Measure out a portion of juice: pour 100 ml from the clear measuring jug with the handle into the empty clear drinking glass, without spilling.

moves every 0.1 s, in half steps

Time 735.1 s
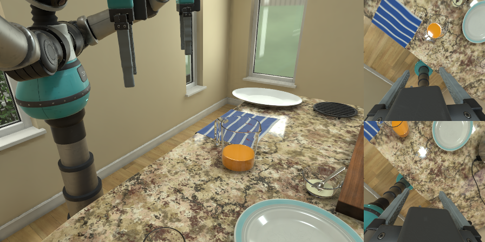C525 R471534371500600499513499401080e420492332 L500535441500600500513500401080e467501494

hold
L494500501
L485500504e496494512
L470500508e490486527
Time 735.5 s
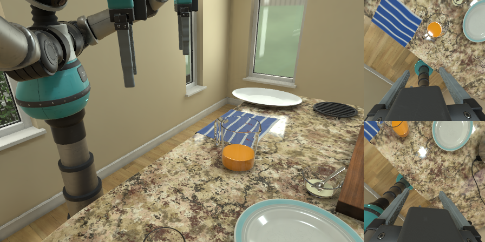C525 R472534371500600499513499401080e420492332 L498535442500600500512500401080e467501495

L455500512e482472539
L440500516e475464546
L428500518e468460548
L423500519e463460548
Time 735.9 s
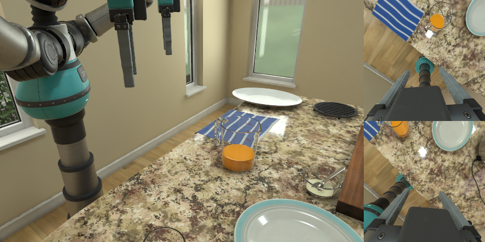C525 R471534371500600499513500401080e420492332 L484535445500600500512500401080e462494505

L420500519e467470543
L426500518e476484537
L437500516e482490529
L452498512
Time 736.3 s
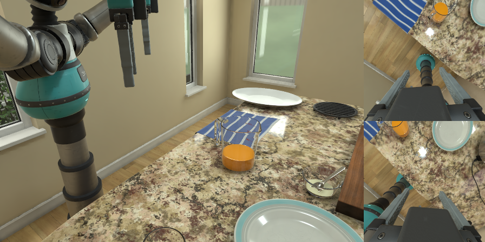C525 R471534371500600499513499401080e420492332 L470535449500600500513500401080e456489513

L467498508
L482500504
hold
hold
hold
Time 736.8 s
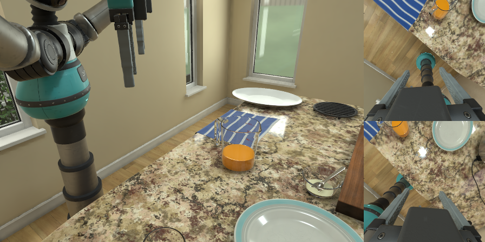C525 R471534371500600499513499401080e420492332 L466535450500600500513500401080e455488515

hold
R502504497501502498500
R506508495502504497500
R511514491505504496500e496514492
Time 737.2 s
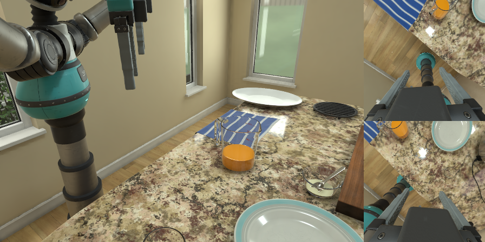C525 R472535370501600501511501401080e420494332 L466535450500600500512500401080e455488515

R515520489506506495500e493520490
R518526486507508493500e493532485
R523532485510510493500e494538484
R527536487511510491500e497544483
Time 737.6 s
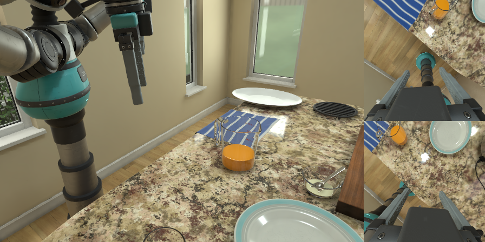C525 R477541367506600507505507400080e418500329 L466535450500600500512500401080e455489515

R531542490511508491500e500550483
R535550496513508489500e503554485
R539554504513506489500e509558487
R544556514513502489500e517562490
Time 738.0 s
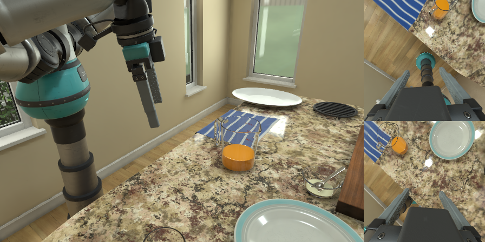C525 R484552367515598516502516401080e419511326 L466535450500600500512500401080e455488515

R547560527513500489500e526564494
R549560538511498488500e533560499 L500500500
R552556552509494487500e538560505
R552552562508490486500e547560509
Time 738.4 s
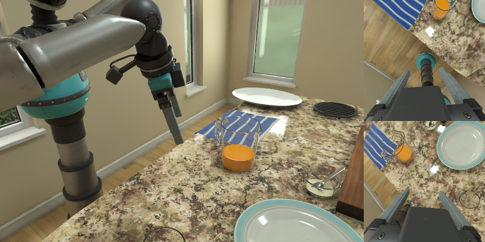C525 R495565376522594525507524403080e427525325 L466534450500600500512500401080e455488515

R553546574507486483500e551542514
R550538585506482482500e555536522
R547532593503480482500e560530526
R539528597500478483500e562520530
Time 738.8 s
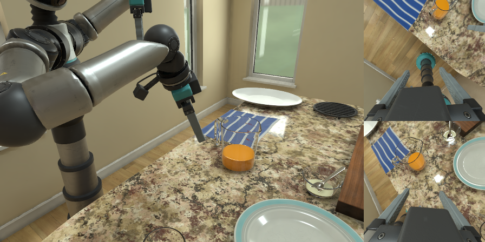C525 R506573395530590531523525406080e439534330 L466535450500600500512500401080e455488515

R535520596498476482500e562514534
R529514594498476482500e556506532
R522510590497476480500e555498537
R517506583495476479500e549494535
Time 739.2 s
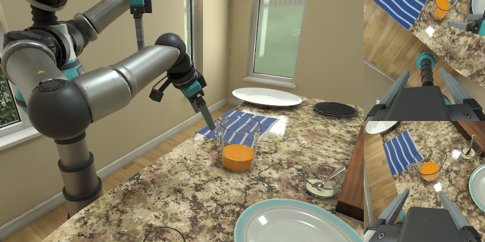C525 R512575415536587535543518411080e452536338 L466535450500600500512500401080e455489515

R513504578494476481500e546488535
R508502567493478483500e540482531
R505500558494482484500e533482529
R502500548493484485500e527486524
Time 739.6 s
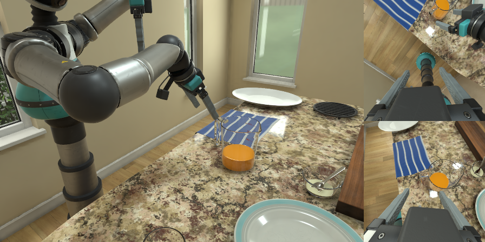C525 R514576428541584536557507418080e461532345 L466535450500600500512500401080e455489515

R501502540494486488500e522486521
R501502530495488489500e515486513
R500500520497490493500e510488510
R499500512
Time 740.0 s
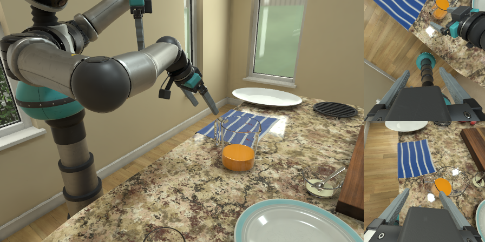C525 R514576434544582537564500423080e465530348 L466535450500600500512500401080e455489515

hold
R500500500500500500500
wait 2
R503508502500500500460
R507520505500500500460
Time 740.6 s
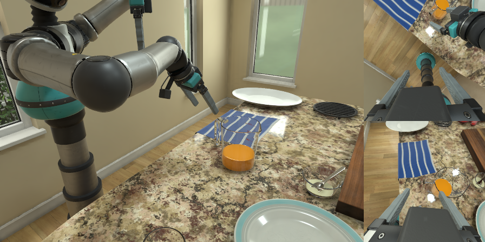C525 R514577435544582537564500423074e465530349 L466535450500600500512500401080e455489515

R510538510500500500460
R513550512500500500468
R515558513
R515554513
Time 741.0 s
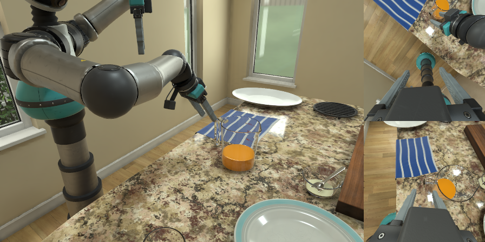C525 R517586437543582537564500423038e467534352 L466535450500600500512500401080e455489515

R512542511
R508528506
R503512502
R499504502
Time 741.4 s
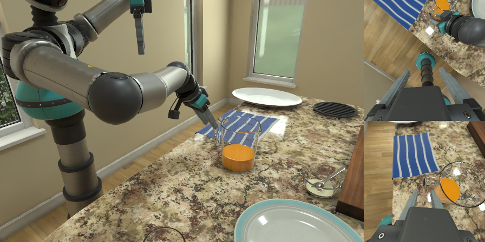C525 R519593439543582537564500424033e468538354 L466535450500600500512500401080e455489515

R500500500
hold
R502500501
R505504503
R507512507
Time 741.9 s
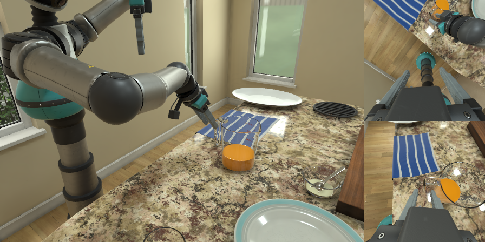C525 R519593439544582537564500424033e468538354 L466535450500600500512500401080e455489515

R512524514
R519534521
R523544523
R524548522
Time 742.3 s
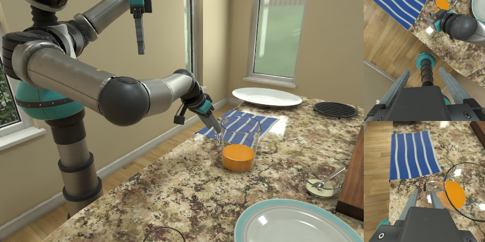C525 R523600443543582537564500424033e471542359 L466535450500600500512500401080e455489515

R523544519
R520538517
R513526512
R507514507
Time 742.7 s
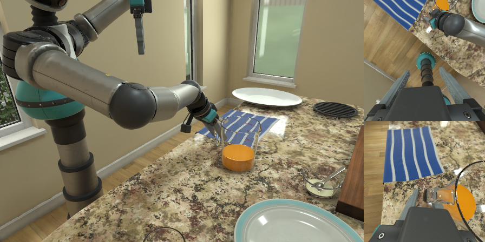C525 R527608446543582537565500424033e473546365 L466535450500600500512500401080e455489515

R503506502
hold
hold
R500500500500500500467
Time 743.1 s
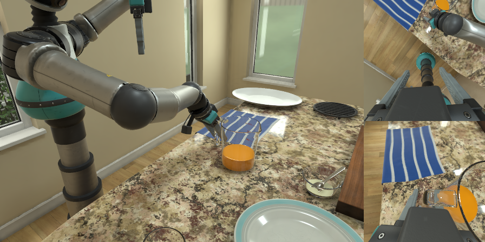C525 R528609447544582537564500424033e473546365 L466535450500600500512500401080e455489515

hold
hold
hold
hold
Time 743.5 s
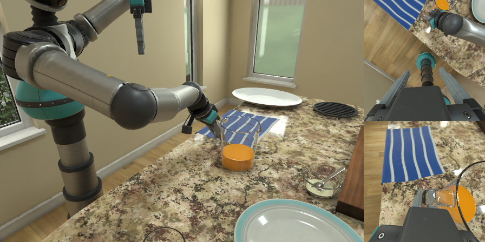C525 R528608446544582536564499424010e473546365 L466535450500600500512500401080e455489515

hold
hold
hold
R496496502
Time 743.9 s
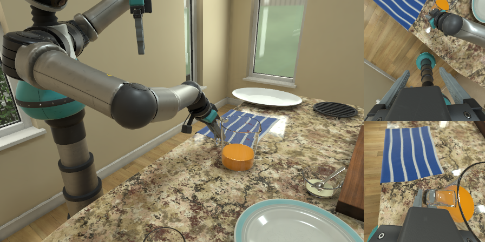C525 R528608446545582536564498424010e473546365 L466535450500600500512500401080e455489515

R496490502
R497478500
R498470496502504501500
R500460486500508497500
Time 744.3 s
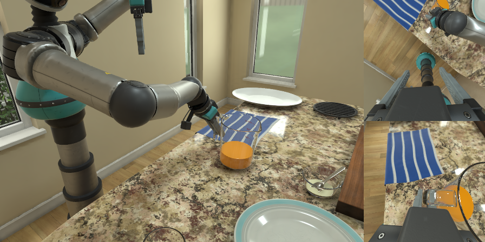C525 R527604446543582537563502422010e473544364 L466535450500600500512500401080e455489515

R497458476498512496500
R497458466498518496500
R497464459498522499500
R498470452502526501500
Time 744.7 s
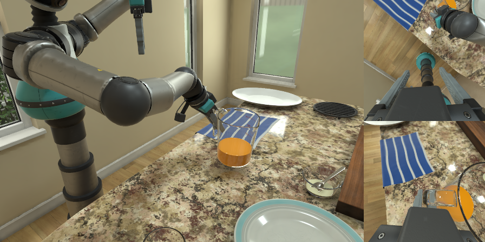C525 R527596438548582531551502414010e471541359 L466535450500600500512500401080e455489515

R497476446503530502500
R497476442508532503500
R499472440510530503500
R499470440515528503500
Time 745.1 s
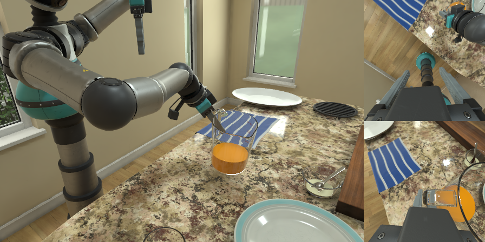C525 R526591426552581526530511405010e466539351 L466535450500600500512500401080e455489515

R500468441517528504500
R500470441519526504500
R501470440519526504500
R500472438520526502500
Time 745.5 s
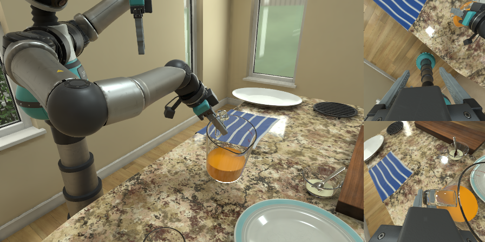C525 R526585413555579528509528404010e457537341 L466535450500600500512500401080e455489515

R500472438520526500500
R497474439520524500500
R495476438520524500500
R494478439520522500500
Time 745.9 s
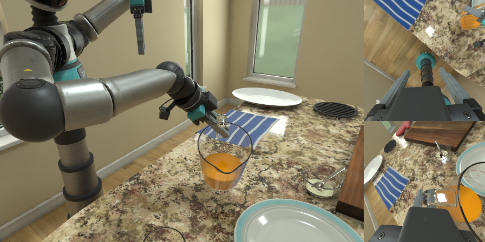C525 R525580400561573531493544411010e445534333 L466535450500600500512500401080e455489515

R490482441518522498500
R487484446515520496500
R484486450514518498500
R483488451514516498500
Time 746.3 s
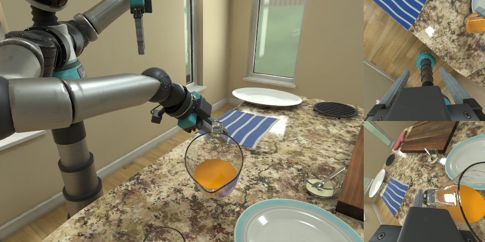C525 R522577389566568532481556420010e433530327 L466535450500600500512500401080e455489515

R481490454515516496500
R474492457513514495500
R471492462512510497500
R468496465511508498500
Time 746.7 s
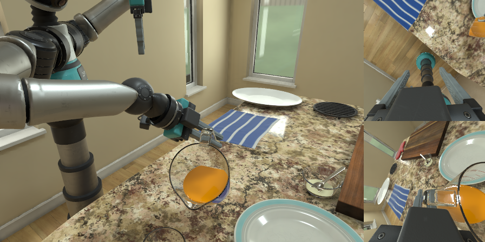C525 R517576381572561533476566429010e421525324 L466535450500600500512500401080e455489515

R468496470510506497500
R467498474510504497500
R468498480510502497500
R474498484507502497500
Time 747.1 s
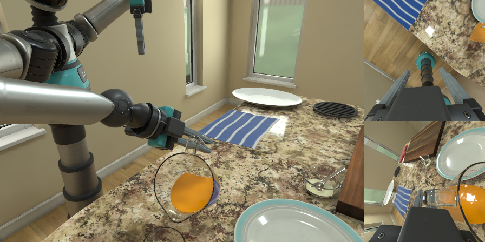C525 R511576375574556536477573436010e411520324 L466535450500600500512500401080e455489515

R479498488504500498500
R485498494
R491498496500500500500
R496498499
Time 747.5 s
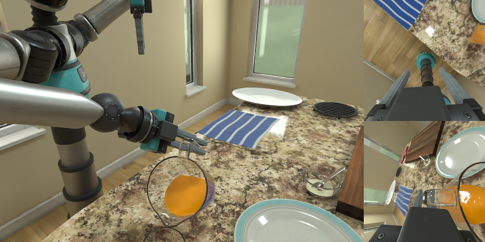C525 R508576374575555537477574437010e407518324 L466535450500600500512500401080e455489515

R498500499500500500500
hold
hold
hold
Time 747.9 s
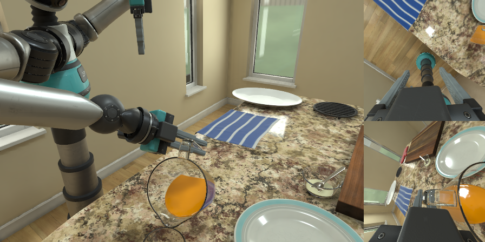C525 R508576374575554538477575437010e407518324 L466535450500600500512500401080e455489515

R499498502
hold
hold
hold
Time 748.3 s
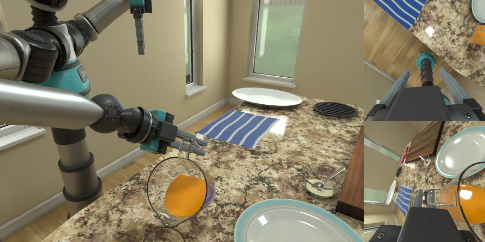C525 R508576374575555538477575437010e407518324 L466535450500600500512500401080e455489515

hold
hold
hold
hold
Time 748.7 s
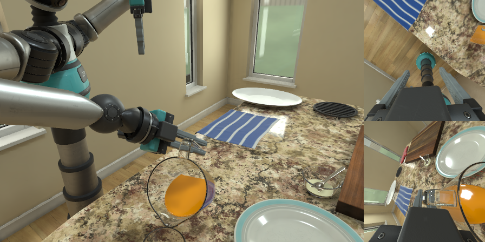C525 R508576374575555538477575437010e407518324 L466535450500600500512500401080e455489515

hold
R498498499500500500500
R497494498503500500500
R496492495506500499500e490496500
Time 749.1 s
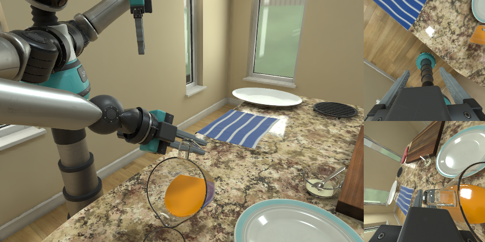C525 R508575374575553539478576439010e406518324 L466535450500600500512500401080e455489515

R495488494507500497500e493482503
R497484488508500496500
R500484480508504496500e509444509
R498484486511502495500e520438514
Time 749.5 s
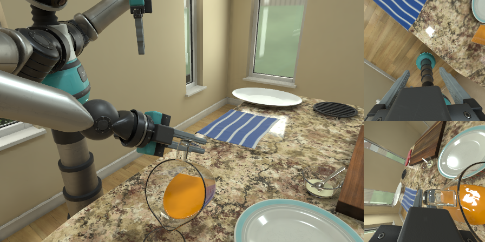C525 R507573371577548541479581445010e407510325 L466535450500600500513500401080e455488515

R495486494510498497500e520448514
R494490498506496499500e513468509
R496490495504500498500e505484506
R497490493506500499500e504490505
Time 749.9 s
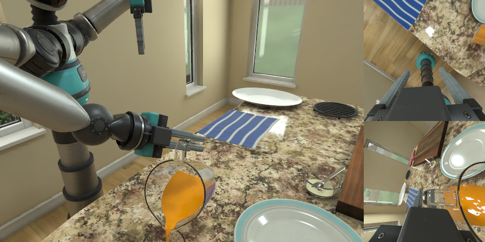C525 R506571370578544545482585450010e410503327 L466535450500600500512500401080e455488515

R495490494506500499500e501490506
R496488495505500496500e499488504
R496490495504500498500
R497492493504500498500
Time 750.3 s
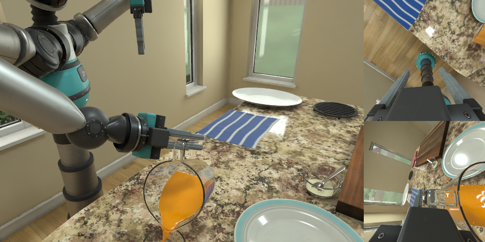C525 R506569369578540547483587454010e410501328 L466535450500600500512500401080e455488515

R498494496503500500500
R498496499
R498494499500500500500
R498494499503500500500
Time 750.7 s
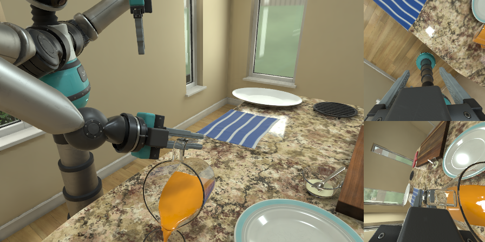C525 R506568368579539548484588455010e410500328 L466535450500600500512500401080e455488515

R500496497
R500496497501500498500
R498496499501500498500
R497496498
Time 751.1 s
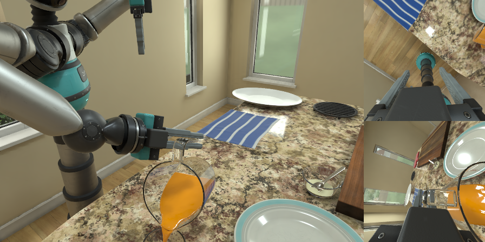C525 R506568368579537549484589457010e410500328 L466535450500600500512500401080e455488515

hold
R498498499500500500500
R500498500
hold
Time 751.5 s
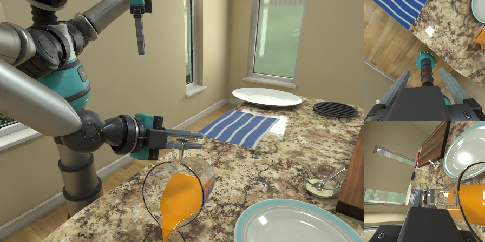C525 R505567368579537549484589458010e410499328 L466535450500600500512500401080e455488515

hold
hold
hold
hold
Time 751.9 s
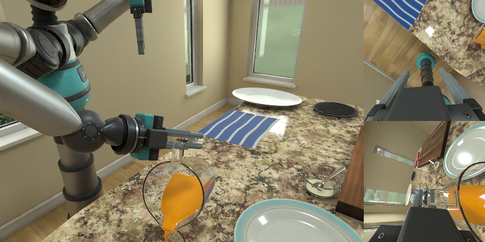C525 R505567368579537549484589458010e410499328 L466535450500600500512500401080e455488515

hold
hold
hold
hold
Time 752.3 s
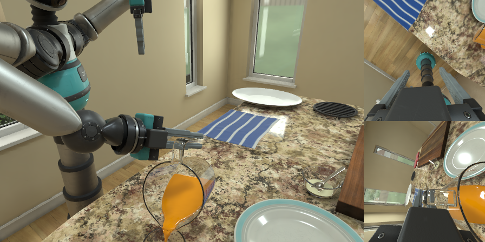C525 R505567368579537549484589458010e410499328 L466535450500600500512500401080e455488515

hold
R503508507493500503500
R503516512487500505500
R507520515484500506500
